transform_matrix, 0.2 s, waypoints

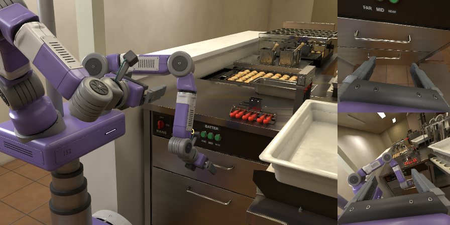R 443 -93 615, -12 99 -7, 96 10 -25, 94. L 408 368 152, 10 72 -68, 99 -14 0, 94. Camera 944 -781 831, -50 80 -33, 85 53 1
right matrix: 0.245 0.962 -0.118 0.443 0.097 0.097 0.991 -0.093 0.965 -0.254 -0.070 0.615; gripper: 0.094
left matrix: 0.094 0.990 0.103 0.408 0.675 -0.140 0.724 0.368 0.731 0.002 -0.682 0.152; gripper: 0.094

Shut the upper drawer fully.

done
